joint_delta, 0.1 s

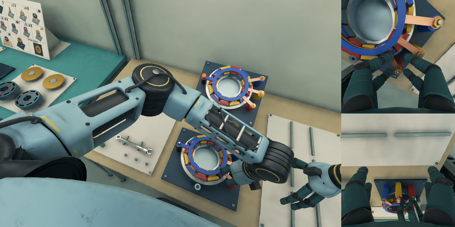R joints 81 86 -106 123 -92 60 36, 351 -291 987, 0 26 -97, -100 1 0, 112, tips 19 -66 132, 19 66 131, -19 66 131, -19 -66 131. L joints 76 -10 -104 88 73 -82 -135, 310 -127 969, 7 5 -100, 55 -84 0, 22, tips 19 19 131, 19 -19 131, -19 -19 131, -19 19 131. Torso joints 842. Base. Camera 119 24 1529, 51 21 -83, 38 -93 0

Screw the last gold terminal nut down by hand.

Rt500500500i500500500m500500500r500499500 L494501513503500478616501t500499500i500500500m500500500r500500499 B500500500
